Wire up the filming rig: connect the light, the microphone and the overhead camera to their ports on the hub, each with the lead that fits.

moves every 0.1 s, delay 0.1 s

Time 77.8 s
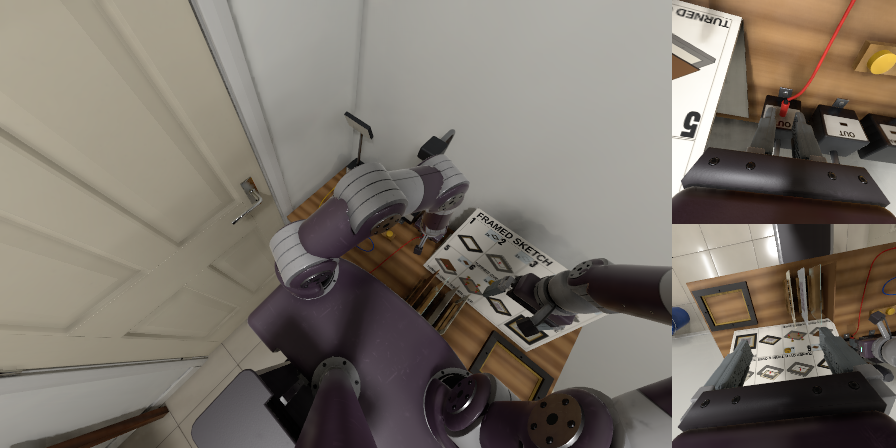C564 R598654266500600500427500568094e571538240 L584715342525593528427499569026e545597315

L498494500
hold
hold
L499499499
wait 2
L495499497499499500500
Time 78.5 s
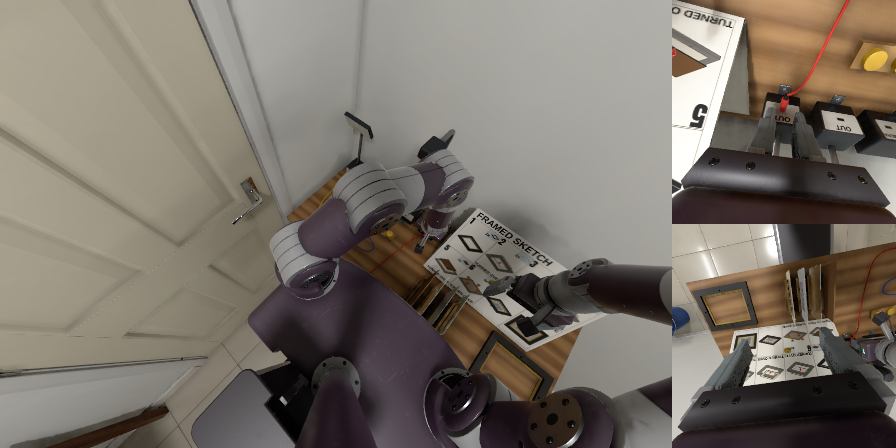C564 R598654266500600500427500568094e571538239 L583714342524593528427499569026e545596315

L490498494499498500505
L484496490499498500500
L476495486499497500500
L470496486499495500500
L466497487499494501500
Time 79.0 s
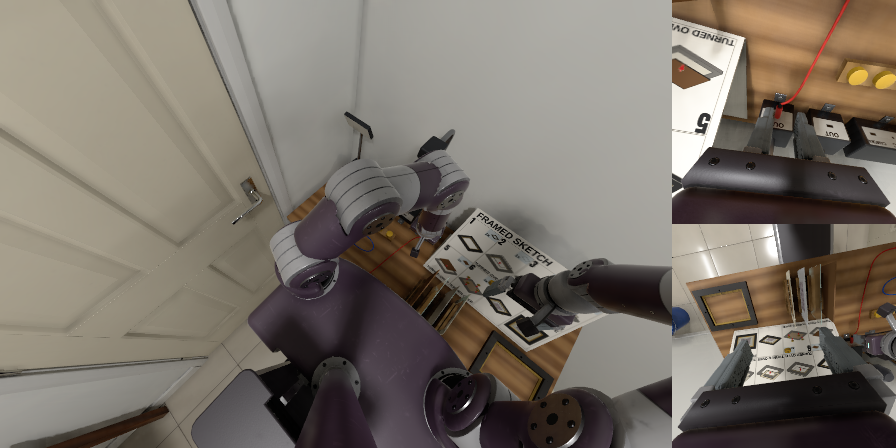C564 R598655266500600500427500568094e571538239 L576712338523593527425500566031e541593312

L464497491498491501500
L464497498498487501500
L464497503498485501503
L464498505498484501500
L463497507498484501495
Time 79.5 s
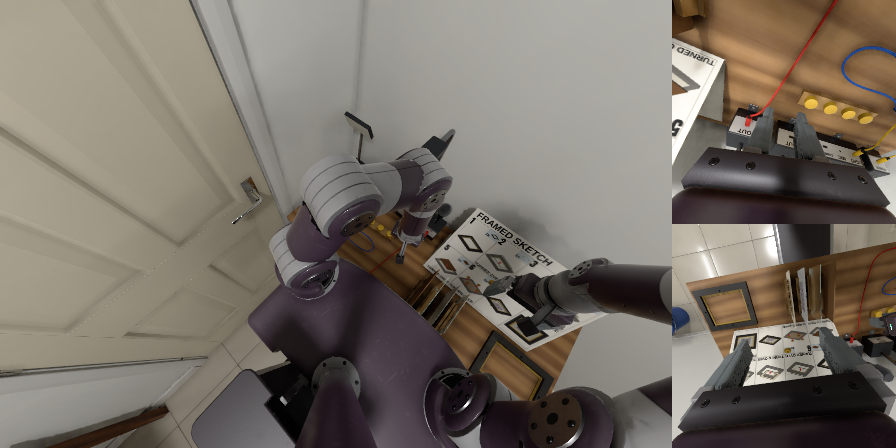C564 R598654266500600500427500568094e571539240 L558711335517595528413501550034e531589310

L462496509498484501500
L462497512499484501500
L462498513499484501500
L462498513499484501500
L462498513499484501500e480497511
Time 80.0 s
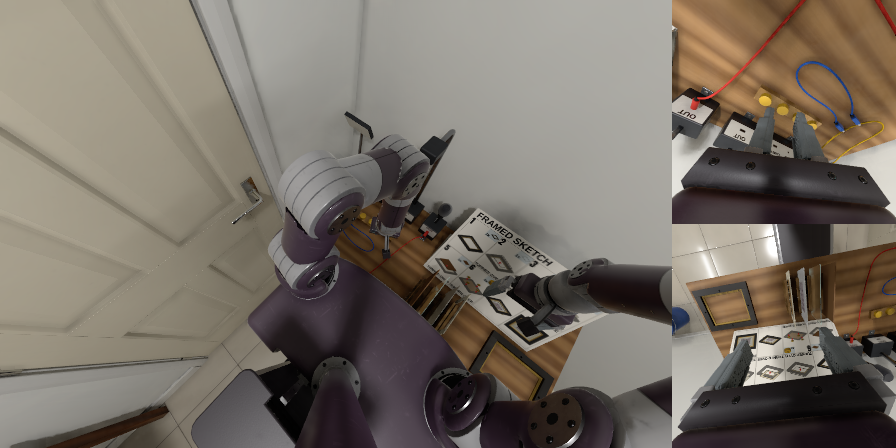C564 R598654266500600500427500568094e571539240 L538709341508596528402502521029e522586315

L463498512498485501500
L463499510498485501500
L463500510499484501500
L464500510499484501500
L465501509499484501500
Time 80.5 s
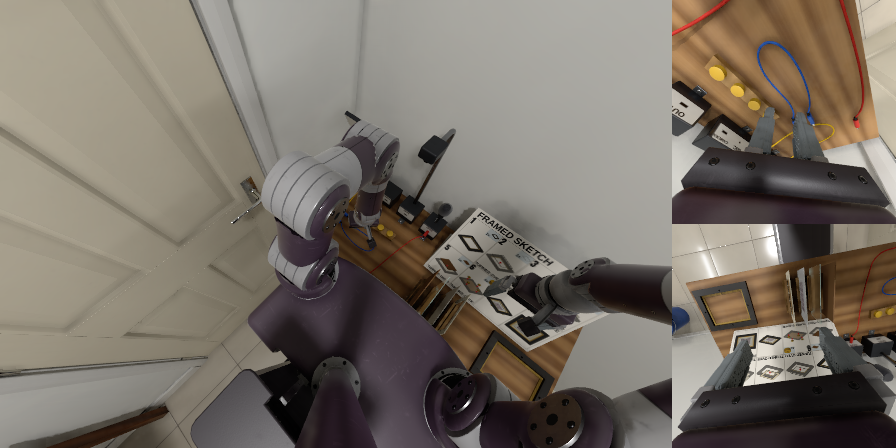C564 R598654266500600500427500568094e571538239 L518709347499597526400501492029e510585322

L466504509499484501500
L466506508499484501500
L465507508500484500500
L465508508500484500500
L465509508499484500500
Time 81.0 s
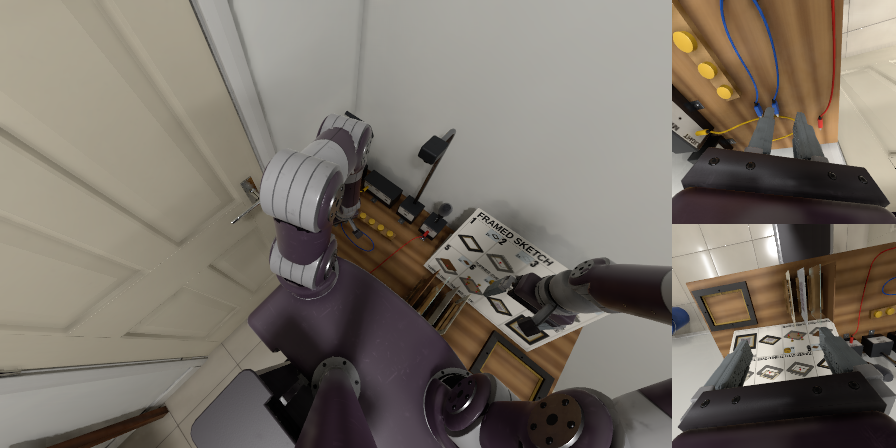C564 R598654266500600500427500568094e571538239 L499711352492597522407501462029e499587328

L466511508499484500500
L466513508499484501500
L469511507499486501500
L473509504500488500500
L478506503500490500500
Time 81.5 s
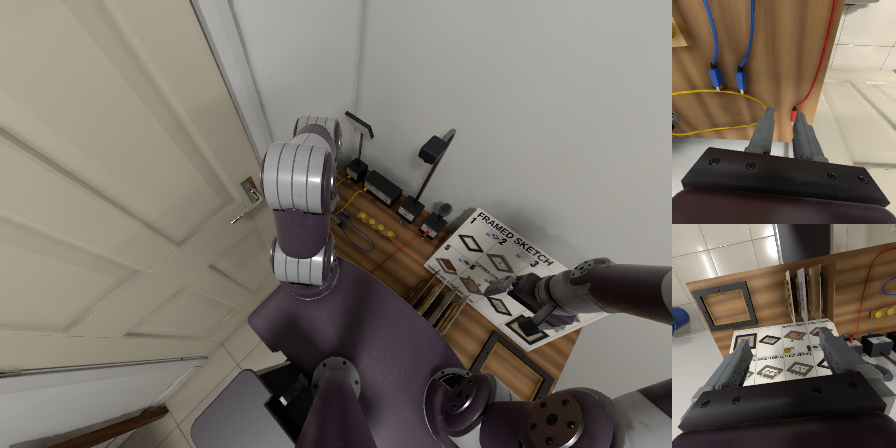C565 R598654266500600500427500568094e571538239 L481718357487598516422500437029e487593336

L484504502500493501500
L491503502500496501500
L496501501
hold
hold
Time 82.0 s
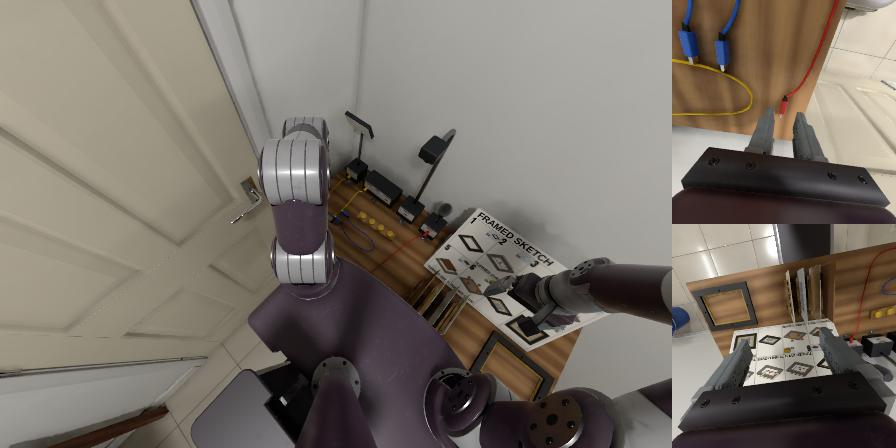C565 R598654266500600500427500568094e571538239 L474721358485598514430500429029e482595339

hold
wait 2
L501498499
hold
hold
L500500499500500500503
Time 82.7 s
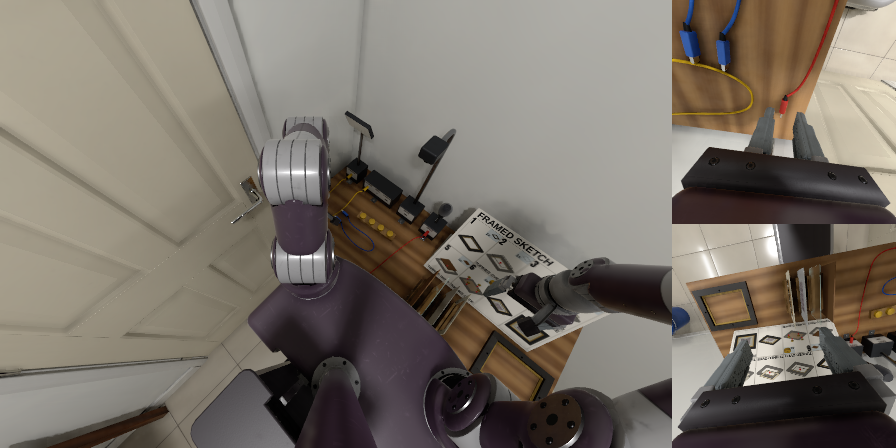C564 R598654266500600500427500568094e571538239 L474720358485598514430499429029e482595339

L499502500
L498503501500500500495
L497506501
L497508501
L497511501
